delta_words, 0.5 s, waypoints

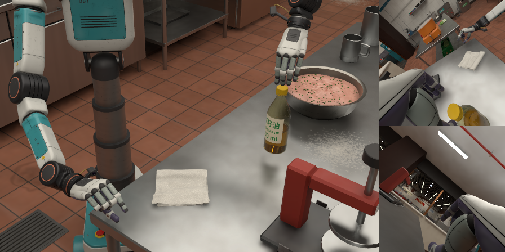R -171 859 908, 66 55 -51, 43 -84 -34, 27, tips 15 16 122, 15 79 123, 7 37 87, -8 32 78, -18 32 70. L 274 650 1262, 0 100 0, 40 0 92, 61, tips 15 -10 122, 21 -86 123, 4 -85 123, -12 -86 119, -28 -87 105. Camera 914, 0 55 84, 100 -1 0

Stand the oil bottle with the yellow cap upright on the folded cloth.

R right 0 open 1t500500500i500501500m499500500r500500499l500500500 L right 2 down 62 away 3 tipaway 0 open 1t500500500i500500500r500500500l500500500
